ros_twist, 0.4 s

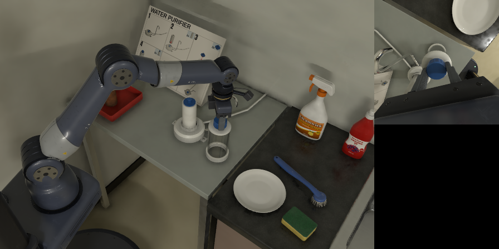R 476 -406 178, 1 -1 -100, -88 -47 -1, 45. Camera -407 -650 1109, 64 27 -72, 39 -92 1

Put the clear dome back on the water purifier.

twist: {linear: {x: -0.024, y: 0.023, z: 0.196}, angular: {x: 0.00, y: 0.00, z: 0.00}}
gripper: {position: 0.035}
